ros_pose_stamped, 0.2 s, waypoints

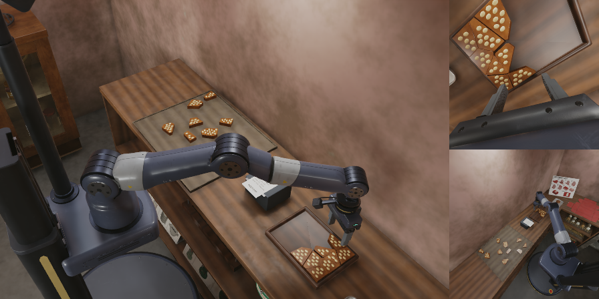R 627 -379 71, 0 -1 -100, 20 98 -1, 70. Base. Camera -34 -854 1130, 35 63 -69, 87 -49 0
pose: {position: {x: 0.6272, y: -0.3785, z: 0.0707}, orientation: {x: -0.100, y: -0.995, z: 0.003, w: 0.002}}
gripper: {position: 0.0700}
base: {forward: 0.0000, left: 0.0000, turn_left: 0.000}

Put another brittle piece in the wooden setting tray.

pose: {position: {x: 0.6184, y: -0.3619, z: 0.0936}, orientation: {x: -0.081, y: -0.997, z: 0.003, w: 0.002}}
gripper: {position: 0.0694}
base: {forward: 0.0000, left: 0.0001, turn_left: 0.000}
